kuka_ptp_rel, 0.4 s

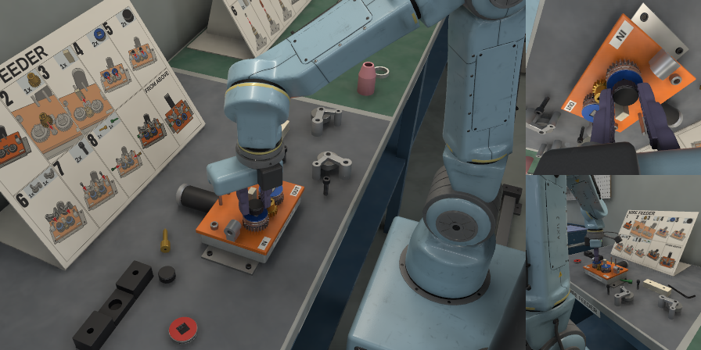R joints 0 2 35 120 -20 69 -121, 342 198 85, 0 0 -100, 66 75 0, 24. Torso joints 356. Camera 63 773 698, 33 -68 -66, -91 -41 -3

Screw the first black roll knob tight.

PTP_REL {A1 -2.29, A2 0.20, A3 -0.88, A4 -0.20, A5 -0.08, A6 0.01, A7 41.43}
GRIP(15.5)
